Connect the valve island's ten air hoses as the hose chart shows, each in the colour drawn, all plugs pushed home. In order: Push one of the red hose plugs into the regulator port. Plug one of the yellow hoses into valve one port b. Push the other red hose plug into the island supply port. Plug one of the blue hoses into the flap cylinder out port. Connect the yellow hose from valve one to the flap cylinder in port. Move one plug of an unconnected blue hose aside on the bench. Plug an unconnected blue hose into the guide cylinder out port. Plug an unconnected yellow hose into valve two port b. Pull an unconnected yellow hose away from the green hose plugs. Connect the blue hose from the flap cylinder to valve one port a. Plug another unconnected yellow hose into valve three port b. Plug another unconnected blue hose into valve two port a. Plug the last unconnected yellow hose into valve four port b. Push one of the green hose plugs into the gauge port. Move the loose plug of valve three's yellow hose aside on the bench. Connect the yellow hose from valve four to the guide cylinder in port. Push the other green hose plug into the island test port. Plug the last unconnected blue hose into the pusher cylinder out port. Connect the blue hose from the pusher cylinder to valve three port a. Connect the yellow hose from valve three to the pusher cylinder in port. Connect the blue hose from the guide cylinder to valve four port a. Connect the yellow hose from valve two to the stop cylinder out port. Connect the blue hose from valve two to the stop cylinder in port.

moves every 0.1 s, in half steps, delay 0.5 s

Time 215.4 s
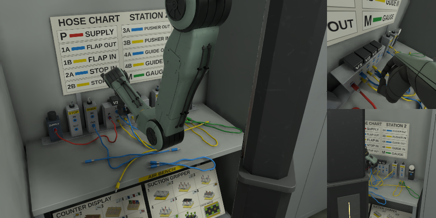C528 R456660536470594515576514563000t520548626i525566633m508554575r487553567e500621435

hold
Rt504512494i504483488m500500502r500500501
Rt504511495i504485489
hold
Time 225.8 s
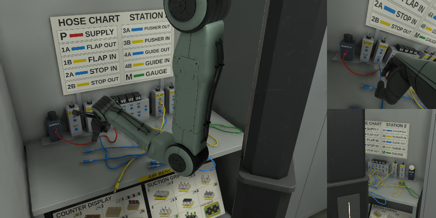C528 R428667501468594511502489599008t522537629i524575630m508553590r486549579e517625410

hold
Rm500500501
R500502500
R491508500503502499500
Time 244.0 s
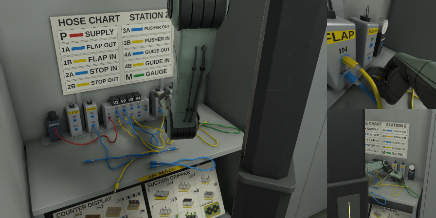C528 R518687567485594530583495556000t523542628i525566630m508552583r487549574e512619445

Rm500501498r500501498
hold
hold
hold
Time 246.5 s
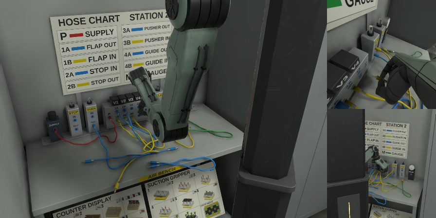C528 R479672548465593514588527540000t523543628i525566631m508554575r486552567e504619443

R498500503t503522486i505479485
Rt502519489i504483489m500501498r500501498
Rt502515492i503486492
Rt501512493i502489493r500500499
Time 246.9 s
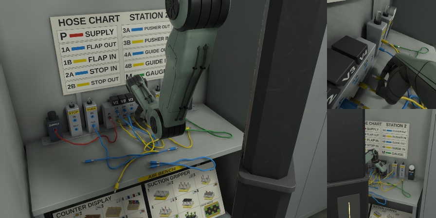C528 R475678551464592514587528540000t523543628i525566631m508554575r486552567e502617447

Rm500500501r500500501
hold
hold
hold
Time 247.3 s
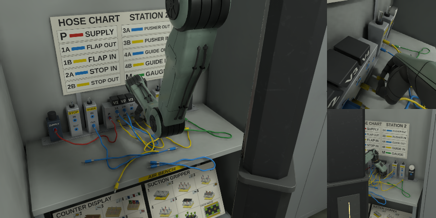C528 R475678552464592514587528540000t522543628i525566631m508555574r486553566e502617447

hold
hold
hold
hold
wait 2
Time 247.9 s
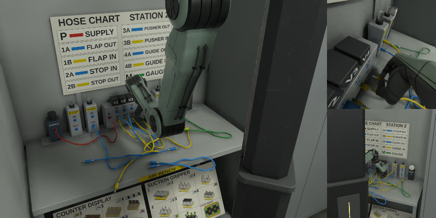C528 R475678552464592514587528540000t522542628i525567631m508555575r486553566e502617447

hold
hold
hold
hold
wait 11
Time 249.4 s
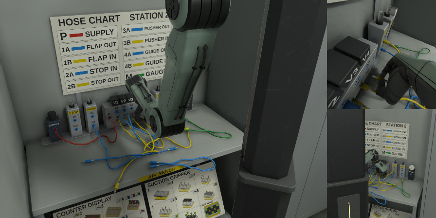C528 R475678552464592514587528540000t522543628i525567631m508555575r486553566e502617447

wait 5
R495496513502504501500
R492494523503508502500
R493494517503506502500
R497498505
hold
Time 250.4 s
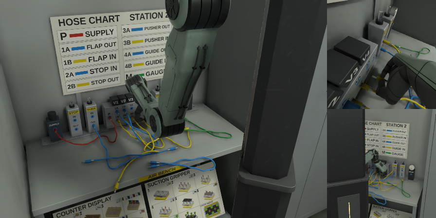C528 R475678552464592514587528540000t522543628i525567631m508555575r486553566e502617447

hold
Rt503512494m500499501r500499501
hold
hold
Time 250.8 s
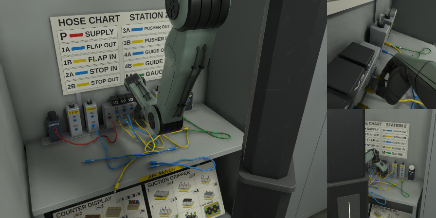C528 R474677555464592517589528537000t522543628i525567631m508555575r486553566e500616450

hold
hold
hold
hold
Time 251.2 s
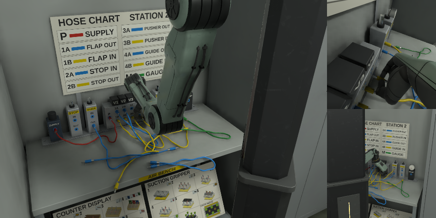C528 R474677555464592518589528537000t522542628i525567631m508554575r486552567e500616450

hold
hold
hold
hold
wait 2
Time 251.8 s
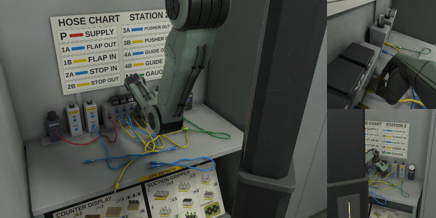C528 R474677555464592518589528537000t522542628i525567631m508554575r486552567e500616450

R500502500503498499500
R499502502
R498500503
R495498509
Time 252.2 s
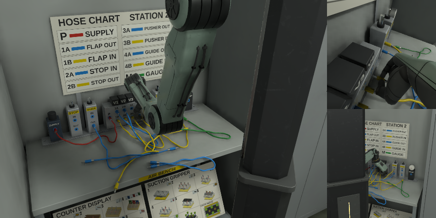C528 R474677555464592518589528537000t522542628i525567631m508554575r486552567e500616450

R493500512
R492498514
R492498514t502514493i502487493
R488498516t503516491i503485491
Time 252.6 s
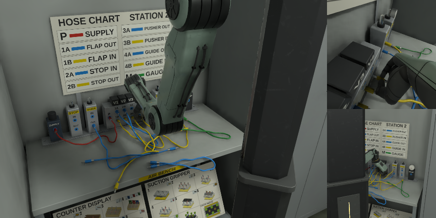C528 R474678555464591518588527538000t523542628i525567631m508554575r486552567e500616449

R486496520t504519489i504482489
R486496520t504521488i504480487
R484494521t505523486i505478485
R482494524t505525485i506475482
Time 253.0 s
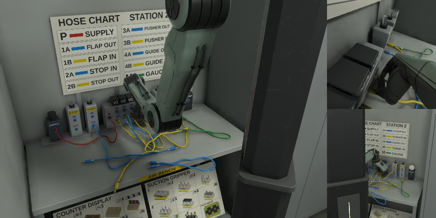C528 R472678557464592518588527538000t522542628i525567631m508554575r486552567e499615452

R481494526
hold
R485494519
hold
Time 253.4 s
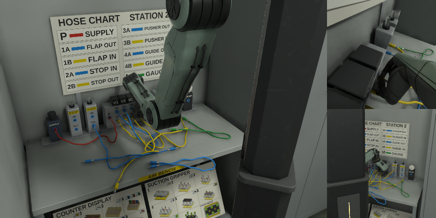C528 R471677559464592518589527538000t521543627i525567631m508554575r486552567e498613454

hold
R494498506
R502500497500500500500t505519490i504480487
R502500497t501507497i501493496
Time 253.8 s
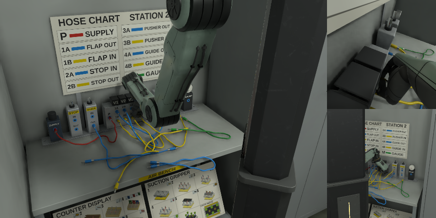C528 R471677560464592518589527537000t519544627i525567631m508554575r486552567e497613456

Rt499500500i499500500
Rt499499500i500501500
R499502497
Rt500499499i500500499
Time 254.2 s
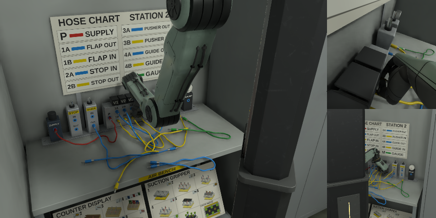C528 R471677560464591519589527537000t519544628i525567631m508554575r486552567e498613455

Rt500497499i500502499
Rt500495499i499504499
Ri499504500
Rt500499500m500500501r500499501
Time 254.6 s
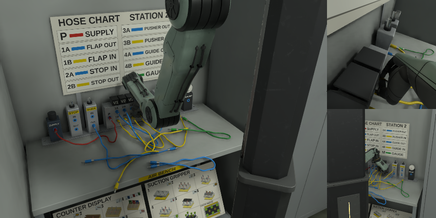C528 R471677560464592518589527537000t519542628i524569632m508554575r486552567e498613455

R500498500t502501501m500499507r500498506
R501492498t503502502
R503482495t503498502i500503500m500500507r500499507
R513466482m500500507r500499506
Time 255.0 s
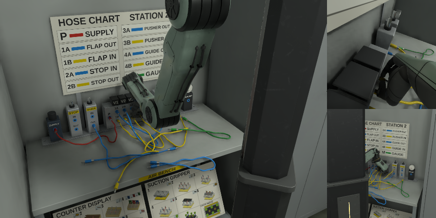C528 R471677560464592518589527537005t519538627i524572630m508554575r486552567e498613455

R524454466501500498500i500502500m500500506r500499505
R537450447m500500504r500499503
R548450433501500498500r500500502
R555448423m500500501
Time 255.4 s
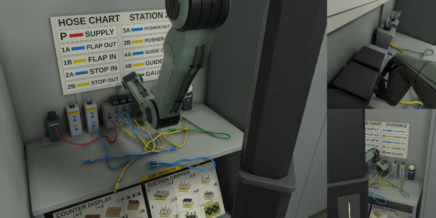C528 R471676560464592518589527537005t521539628i524574631m508553582r486550573e498614454

R560448419499500497500
R567452428500500496500
R573458445501500494500
R586472478503500490500
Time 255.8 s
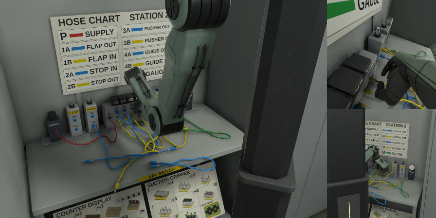C528 R478666551465592519589526537009t522536629i524577631m508553589r487548579e504619443

R597486512508500486500
R604494536509500484500
R607500547508500482500
R596506553509502484500
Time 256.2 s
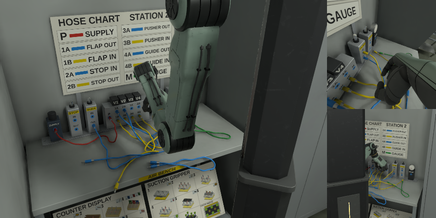C528 R491655534467592520590524538009t522536629i524577631m508553589r487549580e510623428

R578514556510502487500
R548526562507500488500
R518542565505500491500
R497550570
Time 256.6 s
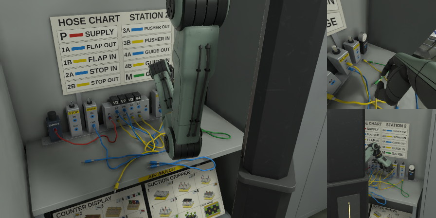C528 R513652538476594525591513539009t522536629i524577631m508553589r487549580e514623428

R487554571
R484554572502502497500
R485554570
R487556564504500498500
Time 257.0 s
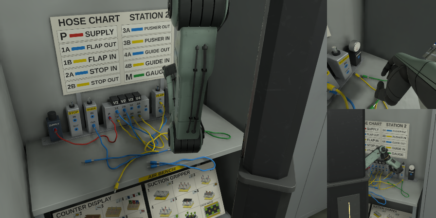C528 R528656551484594529592503540009t522536629i524577631m508553589r487549580e515622436

R487558555
R490556538
R494552519
R494542503
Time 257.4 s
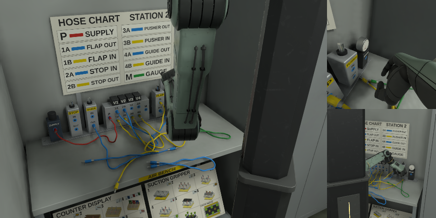C528 R526667565486594530592502539009t522536629i524577631m508553589r487549580e513619446

R490528497
R483516490
R474508485
R474500485
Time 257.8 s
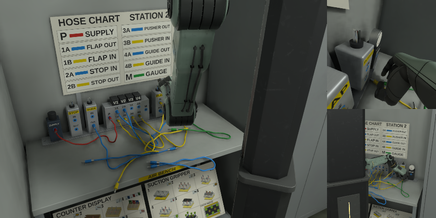C528 R524680576487594531592500539009t522536629i524577631m508553589r487549580e512613458

R481492489
R491478492500496500500
R499468490500490500500i500499500
R506464478502480501500t500500499
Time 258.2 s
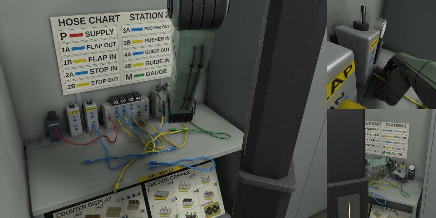C528 R521687576487594531592500539009t522536629i524577631m508553589r487549580e510613459

R507464463502466501500t501506497i501494497m500500499r500500498
R509468452502456501500t500502500i500498500m500500501r500499500
R509474452502454501500t500505498i500495498m500500499r500500499
R507482451501454503500t500497501i500501501m500500501r500500501
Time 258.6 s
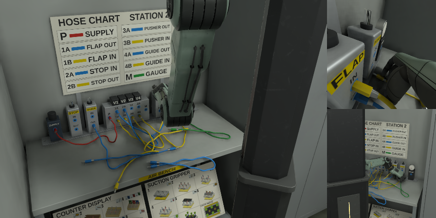C528 R517684573486594531591500541009t522536629i524577631m508553589r487549580e510615454

R506486453501454503500t500499500i500499500
R508490454501456503500t501505498i501494498m500500498r500500498
R508494454501456503500t500501501i500501501m499500500r500500501
R506496453501454503500m500500501r500500501
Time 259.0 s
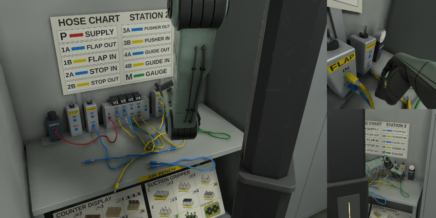C528 R518676565478594527577500564004t523539628i524573630m508553589r487548579e515621439

R506500453501454503500t499497502
R506502453500454504500
R505502459500460504500
R504500468501468503500
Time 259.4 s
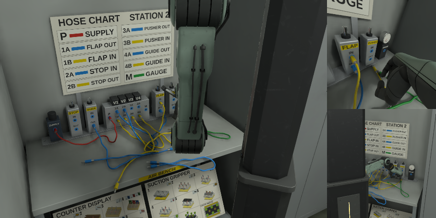C528 R519673554469593519551500586000t523542627i525569629m508553588r486548578e518623428

R504502481499480502500
R501502494
hold
hold
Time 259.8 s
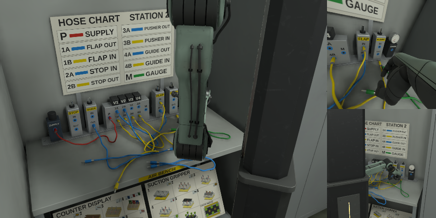C528 R520673544463593509523500597004t522539629i524573631m508552590r486548580e519624425

R492510502
R481520501501498503500
R472530500500496504500
R469536501500494504500
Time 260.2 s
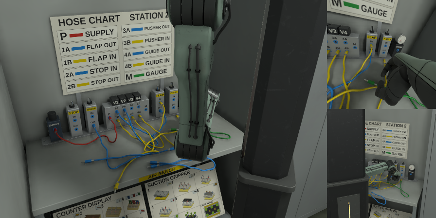C528 R521673539461592503507500600005t522539629i524573631m508553590r486548580e520624425

R478534501
R488528500
R496520500
R500512500
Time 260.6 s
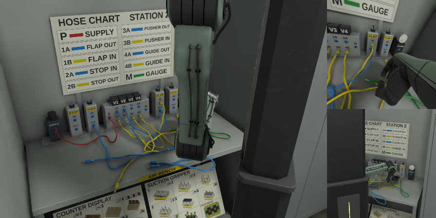C528 R518676540460592502506500600005t522539629i524573631m508553590r486548580e520624425

R500506500
hold
hold
Rt500503500i500498500
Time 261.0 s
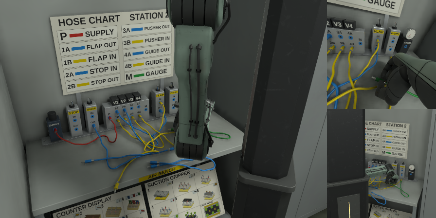C528 R514683540459591501504500600005t522539629i524573631m508553590r486548580e520624426

Rt500506500i500495500
Rt500506500i500495500
Ri501495500
Rt500503498i501495498m500500499
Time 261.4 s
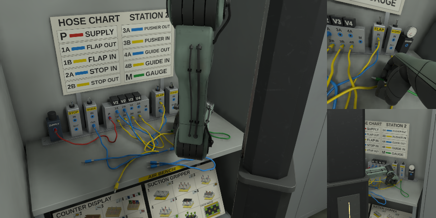C528 R514684540459591502504500600005t522539629i524573631m508553590r486548580e520624426

Rt502514492i503485491m500500497r500500497
Rt504524484i505476483m500499496r500500496
Rt504528482i506474481m500500496
Rt504528481i506474481m500500496r500500497
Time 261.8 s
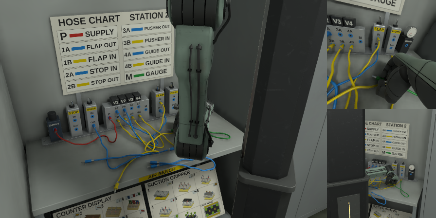C528 R514684540459591502504500600000t522543629i524570631m508552590r486548580e520624426

Rt504529480i506474481m500500496r500500497
Ri506474481m500500496r500500497
Rt504530479m500500496r500501497
Ri506474481m500500496r500501497
